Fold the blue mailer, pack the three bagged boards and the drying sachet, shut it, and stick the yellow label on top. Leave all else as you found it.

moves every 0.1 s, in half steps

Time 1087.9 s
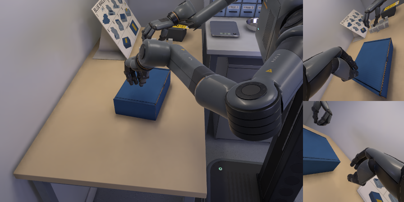C538 R494639529456588482421452462026t517525623i525568625m506568624r486568621e614588580 L485634449493599513553515417000t517465624i524449624m506448624r487447621e544580344

R550498536495530514500 L472492480499530504500t500495500
R557496541495536514500e612580447 L470490491497536500500t500495500
R557498544495538514500 L470490498494538498500t500497499i500501500m500501500
R558498546495536514500 L470490501492538497500t501487495i499508497m500504498
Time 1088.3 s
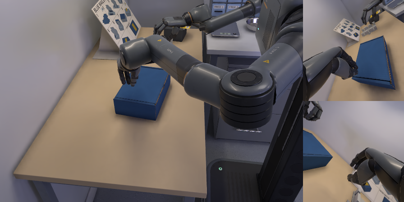C538 R507638539443582493419442487026t517525623i525568625m506568624r486568621e638604569 L477632446496599512527513405000t517460624i524448625m506449624r487448621e540576347

R559500552495532514500 L472490502492536497500t503476490i499515494m500507497
R561504563498526513500 L472490502494536498500t504474488i499516493m500507496
R562510574499518512500 L469490502493538500500t503483493i499511495m500504498
R563514584500514510500 L473494503493534500500t502493497i499506497m500502499
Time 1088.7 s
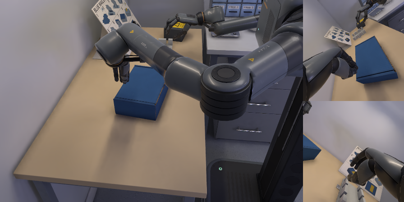C538 R521638554435576502424435501026t517525623i525568625m506568624r486568621e657612552 L471630446499600508500508400000t516457622i524449625m506450624r487448621e533578355

R562514589502514511500 L480494503494526498500t501501499i500501499m500499500
R562512589502512511500 L490498500497516498500t500501499
R563510587502512511500 L496498499i500501500
R564510585502512511500
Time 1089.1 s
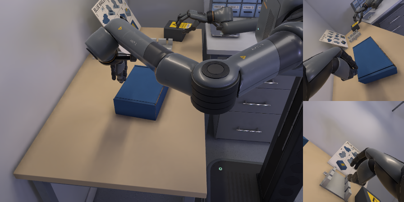C538 R534640574430571509430429507026t517525623i525568625m506568624r486568621e666612540 L469630447501600506490506401000t516460622i524448625m506450624r487448621e529579361

R563512587502512511500 Lt500499500
R562512589500514510500
R560512588500514510500 Lt500498500
R561510586502512511500 Li500502499m500501500
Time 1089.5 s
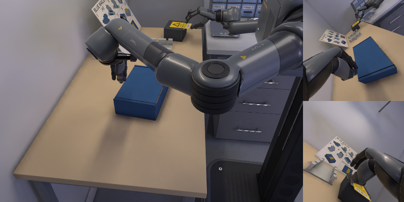C538 R548643593425565516437424512026t517525623i525568625m506568624r486568621e668614534 L469630447501600506490506401000t516460623i524448625m506450624r487448621e529579361

R561510586502512511500
R551520573503512510500
R530534554503512510500
R512540531501512508500
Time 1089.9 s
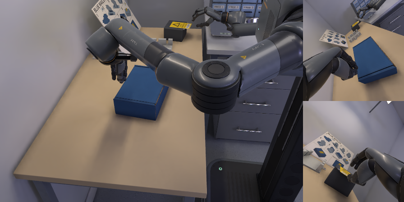C538 R557647607423559523443419516026t517525623i525568625m506568624r486568621e666618532 L469630447501600506490506401000t516460623i524448625m506450624r487448621e529579361

R498538513500510507500 L498500499
R494528501501506506500
hold
R500502500
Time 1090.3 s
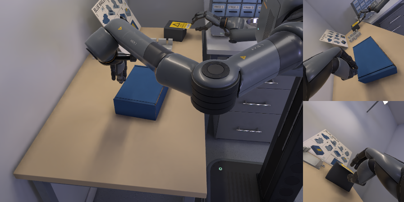C538 R557652609421555527448417518026t517525623i525568625m506568624r486568621e662623529 L469630446501600506490506401000t516460623i524448625m506450624r487448621e529579361

hold
Lt501497500i500503499
hold
hold
L503498500
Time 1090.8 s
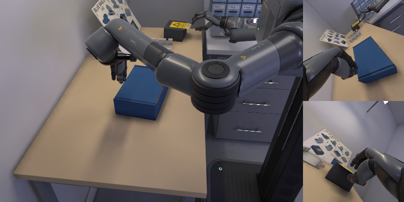C538 R556652609421556527447417518026t517525623i525568625m506568624r486568621e662623529 L469630446501600506490506401000t516459623i524448625m506450624r487448621e529579361

L504498501
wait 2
Li500502499
hold
R492502501 Lt500498499
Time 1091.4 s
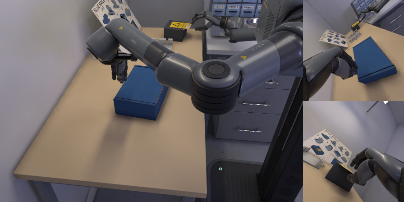C538 R556652609421556527447417518026t517525623i525568625m506568624r486568621e662623529 L469630446501600506490506401000t516459623i524448625m506450624r487448621e529579360

R481502506
R471502509
R465502512
R469502509
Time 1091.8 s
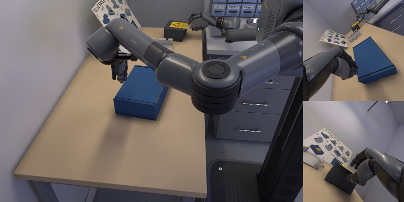C538 R552653610421556527447417518026t517525623i525568625m506568624r486568621e658625532 L469630447501600506490506401000t516459623i524448624m506450624r487448621e529579360

R480500508 Lt501497499i500503499
R489500505
hold
hold
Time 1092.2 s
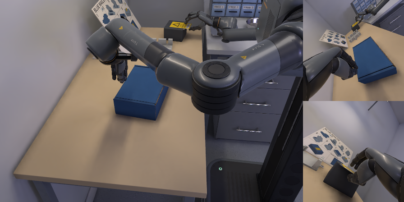C538 R548653612421556527447417518026t517525623i525568625m506568624r486568621e656626534 L469630446501600506490506401000t516459623i524448624m506450624r487448621e529579360

hold
Lt500498499
hold
R501500498
Li500502500
hold
Lt501497500i500503499
hold
Rt500501500i500497500m500498500r500498500
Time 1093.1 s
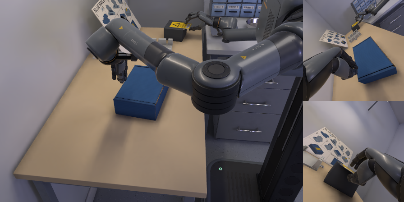C538 R548653611421556527447417518026t517525623i525568625m506568624r486568621e656626534 L469630447501600506490506401000t516460623i524449625m506450624r487448621e529579360

Rt500504500i499494500m500495500r500495500
hold
Rt500504500i499494500m500495500r500495500 Lt500498499i500502499
Ri499494500m500495500r500495500
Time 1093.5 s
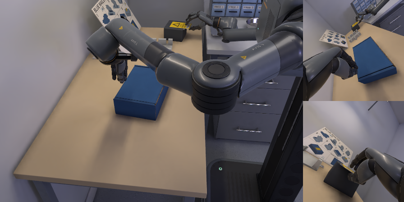C538 R548653611421556527447417518016t517529623i525562625m506563625r486563621e656626534 L469630447501600506490506401000t516459623i524448625m506450624r487448621e529579360

Rt500503501i499494500m500495500r500495500
Rt500503500i499494499m500495500r500495500
Rt500504500i499494499m500495500r500495500
Rt500505500m500495500r500495500
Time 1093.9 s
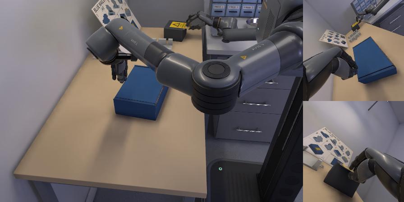C538 R548653611421556527447417518007t517532624i524555625m506557625r486558621e656626534 L469630447501600506490506401000t516459623i524448625m506450624r487448621e529579360

Ri500497500m500495500r500495500 Lt501497499i500503499
Rt500505500i500501500m500496500r500496500
R500500500t500506500m500499500
Rt501512496i499493498m500497498r500495500
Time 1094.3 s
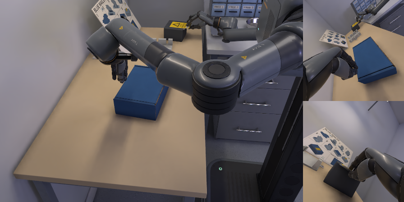C538 R548653611421556527447417518002t517535624i524554625m506553625r487552621e656626534 L470630446501600506490506401000t516459623i524448625m506450624r487448621e529579360

Rt502523490i499486494m500492495 Lt500498499
Rt504532483i498479490m500488493r501494497 Li500502499
R499502502t504530485r501492496
R500498500
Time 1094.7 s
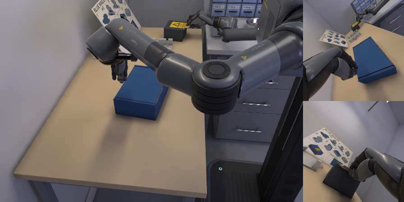C538 R548652611421555527448417517000t517539623i524551624m506552624r487551621e656626534 L469630446501600506490506401000t516459623i524448624m506450624r487448621e529579360

R502490501r500494497
R502478501m500490495 Lt501497500i500503500
R503464500
R504454498 Li500503499
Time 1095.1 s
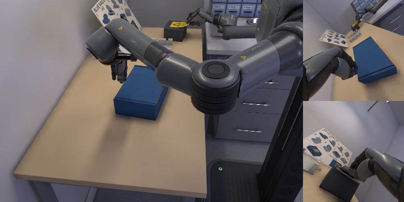C538 R548648611421556527447417518000t516540622i524551624m506552624r487547619e658624534 L469630446501600506490506401000t516459623i524448625m506450624r487448621e529579360

R501458498r500499500
R500468500
R499482502
hold
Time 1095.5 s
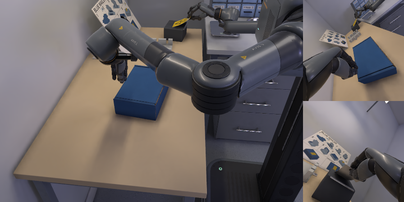C538 R548641611422556527447417518000t516541622i524551624m506552624r488546619e660622535 L469630447501600506490506401000t516459623i524448625m506450624r487448621e529579360

R498498499500500500500t505527487m500489494r500499500 Lt500498499
Li500502499
hold
R500486497
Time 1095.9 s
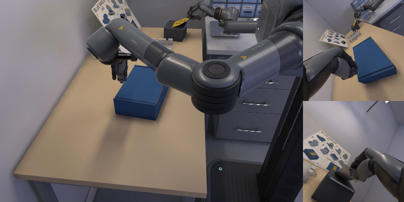C538 R548640611422556527447417518000t516541622i524551624m506552624r488545619e660622535 L469630447501600506490506401000t516459623i524448625m506450624r487448621e529579360

R499470492500500497500
R485456480496500492500 Lt501497499i500503499
R467446464495500487500
R447448447496498482500
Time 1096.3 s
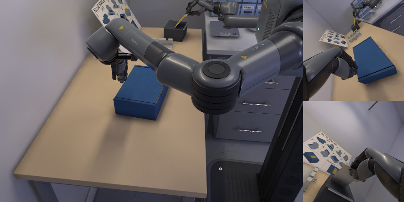C538 R544632607425561526443421520000t516541622i524551624m506552624r488545619e664617538 L469630447501600506490506401000t516459623i524448625m506450624r487448621e529579360

R432456437494496478500
R425470429492496480500t506526487r500499499
R422482427494498481500 Lt500498499
R422490427494498481500
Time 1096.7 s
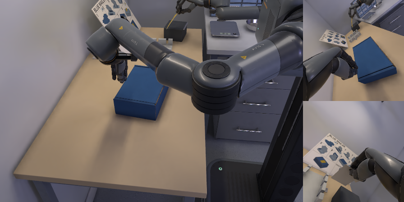C538 R529625592435573521431431522000t517541622i524551624m506552624r488544619e661609550 L469630447501600506490506401000t516459623i524448625m506450624r487448621e529579360

R423492425494496481500e450468570
R426494422494496484500e439472567
R428494422495496487500 L500500500
R441496414499498494500 Lt501497500
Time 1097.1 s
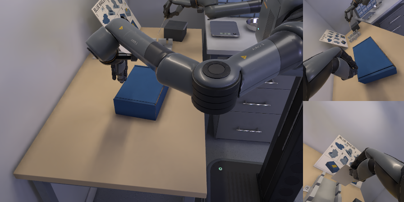C538 R513624575444581516422441523000t517541622i524551624m506552624r488544618e648604564 L469630446501600505490506401000t516460623i524449624m506450624r487448621e529579360

R457500405500498503500
R468502401501500508500e458564480
R472502399503500512500e459568468
R473502397505498513500e459572458 Lt500498499
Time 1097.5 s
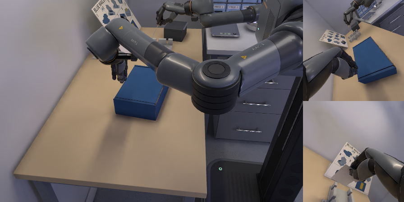C538 R504625554440578518425437522000t517541622i524551624m506552624r488544618e638617560 L469630446501600506490506401000t516459623i524448625m506450624r487448621e529579360

R473504397503498512500e456570451
R473506397502500514500e454566447
R474506395502500514500e455558443
R475506394502498514500e456552441
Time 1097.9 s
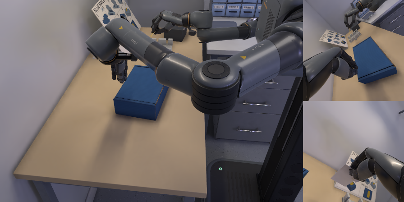C538 R498626531433571520432430520000t517541622i524551624m506552624r488544618e628631549 L469630447501600505490506401000t516460623i524448625m506450624r487448621e529579360

R479506396503498512500e460544439
R483508397504500515500e464538440 L503502510
R487510395504500515500e468532442 L506504519499502502500t501497499
R488512393504498515500t506526488m500488493e467526447 L509508531
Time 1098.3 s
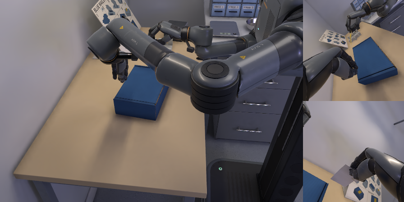C538 R494627508425563522440422518000t517541622i524551624m506552624r488544618e620640535 L470630448501600505490505401000t516459623i524448625m506450624r487448621e528579361

R487512395504498515500e465520450 L511510540500502500500
R487512395504498515500e461516452 L513512544500504500500
R489514399503498512500e458514455 L513512544500504500500t500498499
R492520418502498511500e466508466 L513512547500504500500e487502525
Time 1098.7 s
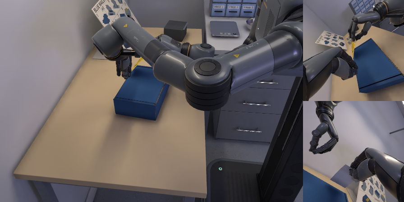C538 R491630485419553524449415515000t517541622i524551624m506552624r488544618e611644524 L473633458501600505487505401000t516459623i524448625m506450624r487448621e526581366

R496528443501500508500e478504479 L513512547500504500500
R508534469 L513510547
R518538488 L513512547502504501500t501497500
R525540493 L515512545502504501500
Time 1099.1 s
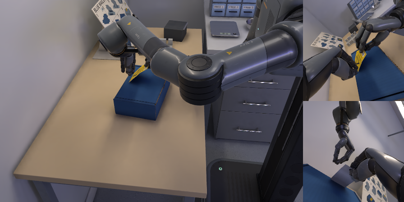C538 R493637476417550524452413514000t517541622i524551624m506552624r488544618e610645522 L475635468501600505485505401000t516460623i524449624m506450624r487448621e523582372

R523538495 L515512545500504500500
R518536496 L513512544500504500500
R512534497 L513512544
R507526497 L510508537500502500500
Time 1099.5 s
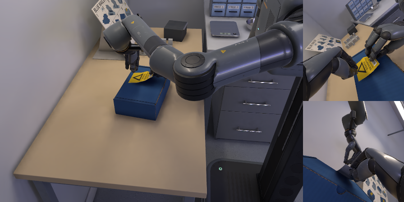C538 R497644475417550524452413514000t517541622i524551624m506552624r488544618e612644523 L478638477501600505482505402000t516459623i524448624m506450624r487448621e521584379

R504518498 L509506526
R503510500 L505502513t500498499
hold
Li500502500
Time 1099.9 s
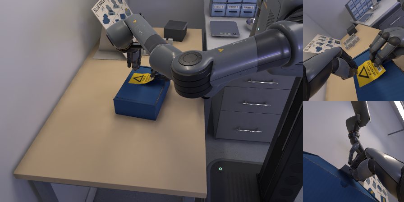C538 R497647475417550524452413514000t517541622i524551624m506552624r488545619e612644523 L479639481501600505481505402000t516460623i524449624m506450624r487448621e521585382

hold
L500502500i500502499
L500510500500502500500t501497499i500503499
L500518500
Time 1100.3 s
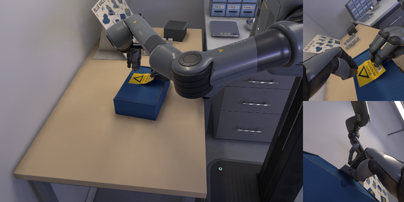C538 R497647475417550524452413514000t517541622i524551624m506552624r488545619e612644523 L479640481501600505481505402000t516460623i524449625m506450624r487448621e521585382

L500530500e502506501
L501538498
L503534500
Rt506525488i498481490r500498499 L502526501
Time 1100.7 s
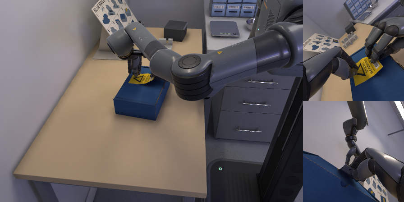C538 R497647475417550524452413514000t517541622i524551624m506552624r488545619e613645523 L480646481501600505480505402000t516460623i524449625m506450624r487448621e521588382

L500518500
L500512500i500502499
Lt500498499
hold
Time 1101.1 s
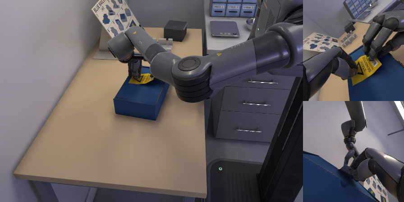C538 R497647475417550524452413514000t517540622i524551624m506552624r488545619e613645523 L480649481501600505481505402000t516460623i524449625m506450624r487448621e521589383

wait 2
L500502500t501497500
L500508500
L500512500
L502516501t501493498i500505498
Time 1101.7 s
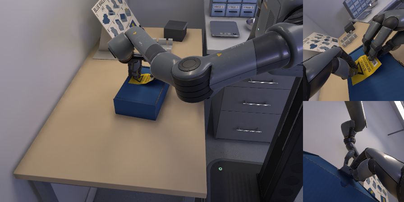C538 R497647475417550524452413514000t517540622i524551624m506552624r488544619e612644523 L480650481501600505481505402000t517460623i524448625m506450624r487448621e521589383

L502518501t503481492i499512495m500505498
Rt505524489r500498499 Lt504471485i499518491m500508495
Lt504471484m500508495
hold
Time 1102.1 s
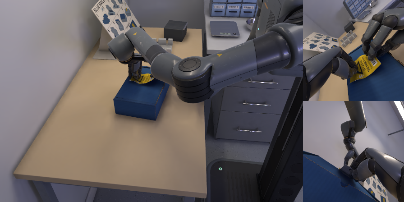C538 R497647475417550524452413514000t517540622i524551624m506552624r488544618e612644524 L480650481501600505481505402000t516456622i524450624m506451623r487448621e521590383

L500514500500500500500t506473486i499518491
hold
L500518500t506473486
L500520500
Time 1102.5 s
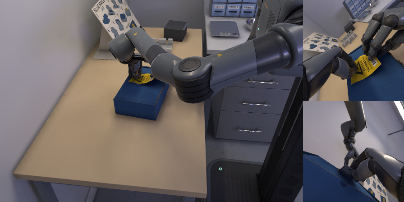C538 R497647475417550524452413514000t517540622i524551624m506552624r488544618e612644523 L480650481501600506480506402000t515456622i524450624m506451623r487448621e521590383

hold
L500522500
hold
hold
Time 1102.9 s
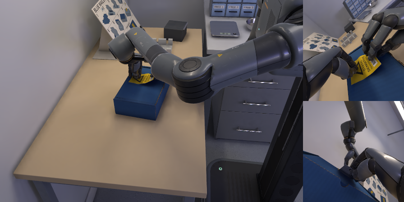C538 R497647475417550524452413514000t517540622i524551624m506552624r488544618e612644523 L480650481500600506480506402000t515456622i524450624m506451623r487448621e521590383

R497502500r500497498
hold
hold
hold
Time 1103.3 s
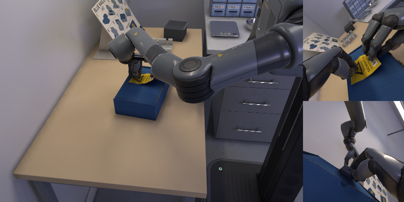C538 R497647475417550524452413514000t517540622i524551624m506552624r488543618e612644523 L480650481500600506481506402000t515456622i524450624m506451623r487448621e521590383

R496502502
hold
Lt505474486i499517492
Li499516492
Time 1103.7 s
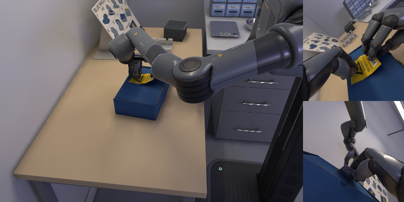C538 R497647475417550524452413514000t517540622i524551624m506552624r488543618e612644524 L480650481500600506481506402000t515456622i524450624m506451623r487448621e521590383

Rt503518492i499486493m500491495r500499499
Rt501506498i500496498m500497499
Rt500499500i500501500m500501500r500501500 Li499517492
Rt500498500i500502500r500501500 Lt506473486
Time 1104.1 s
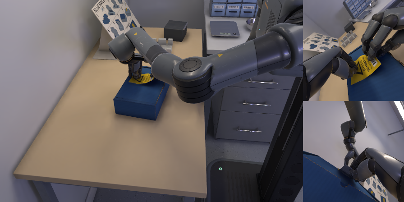C538 R497647475417550524452413514000t517540622i524552624m506552624r488544618e612644524 L480650481500600506481506402000t515456622i524450624m506451623r487448621e521590383

Rt500498500i500502500m500502500r500502500 Li499517491
Rt500497500i500503500m500503500r500503500 L500524500
Rt500494500i501507500m500507500r499508501
Rt500487500i501512500m500512500r499515502
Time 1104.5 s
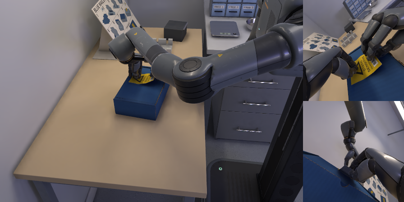C538 R497647475417550524452413514002t517537623i524555624m506555624r487546618e612644523 L480650481500600506481506402000t515456622i524450624m506451623r487448621e521590383

Rt500484500i501512500m500512500r498519503
Rt500486501i501508501
Rt500491500r499508501
Rt500495500
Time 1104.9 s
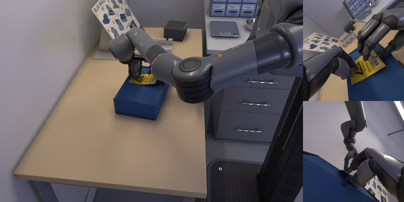C538 R497647475417550524452413514030t517521623i525567625m506567624r486566621e612644523 L480650481500600506481506402000t515456622i524450624m506451623r487448621e521590383

Rr500502500
R501502498t500497501
R503500500t500498501
R503500500t500499501
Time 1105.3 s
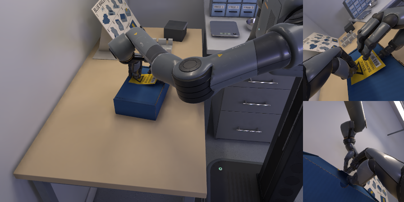C538 R497647475417550524452413514031t517520624i525568625m506568624r486568621e612644523 L480650481500600506481506402000t515456622i524450624m506451623r487448621e521590383

R503500500t499500500
R504498498t499501500
R506498499t499501500
R506498499t500502500
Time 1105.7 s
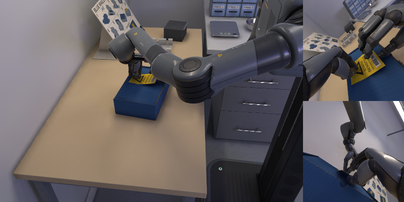C538 R499646475417550524452413514031t516521624i525568625m506568624r486568621e613645523 L480650481500600506481506402000t515456622i524450624m506451623r487448621e521590383

R502500501t500504500
R502502501t500504500
R502502501
R500502500
